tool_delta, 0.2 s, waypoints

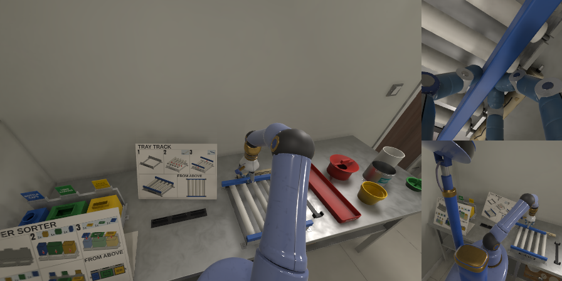R 185 706 593, 0 100 -2, -24 2 97, 10, tips 0 -19 145, 6 8 141, -6 8 141. Base. Camera 827, 0 61 79, 100 0 0

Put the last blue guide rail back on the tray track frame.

R475540508499499500490t500521489i485486487m515486488
